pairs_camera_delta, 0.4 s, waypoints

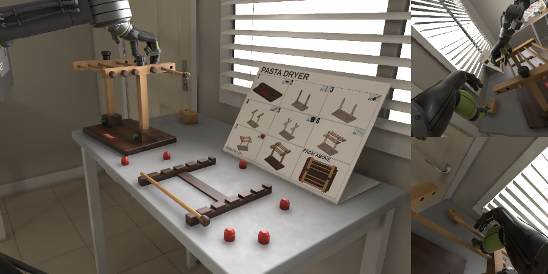R -194 -249 1148, 19 86 47, 72 -45 53, 22, tips 15 28 124, 24 65 126, 7 66 125, -10 40 66, -22 39 60. L -328 -393 1332, 35 93 8, -76 23 61, 46, tips 15 -16 124, 23 -77 125, 6 -77 125, -10 -40 66, -21 -39 59. Base. Camera 401, 0 -95 -33

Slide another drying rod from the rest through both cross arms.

R: position x=+0 y=+0 z=+0 grip=-7 thumb thumb_x=+0 thumb_y=+4 thumb_z=+0 index index_x=-2 index_y=-2 index_z=+0 middle middle_x=-1 middle_y=-3 middle_z=+0 little little_x=+1 little_y=+0 little_z=+0 | L: position x=+0 y=+0 z=+0 rotation rx=+0.1 ry=+0.0 rz=+0.0 grip=+1 thumb thumb_x=+0 thumb_y=-1 thumb_z=+0 index index_x=+0 index_y=+0 index_z=+0 middle middle_x=+0 middle_y=+1 middle_z=+0 ring ring_x=+0 ring_y=+0 ring_z=+0 little little_x=+1 little_y=+0 little_z=-1 | base forward=+0 left=+0 turn_left=+0.0
